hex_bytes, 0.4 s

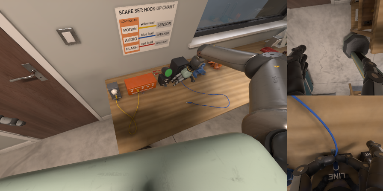R 328 615 589, -12 98 17, -93 -5 -36, 0, tips 0 -10 130, 23 78 145, 0 6 132, -23 78 145. L -505 325 98, 0 100 0, 99 0 17, 126, tips 0 76 145, 23 -74 147, 0 -74 147, -23 -74 147. Base. Head -10 55. Camera 663, 0 82 57, 100 0 0

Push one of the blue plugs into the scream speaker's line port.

81A7FE804800800800FFF8008008008008008008008008008008008008057FF802800800800000800800800800800800800800800800800800800800800800800
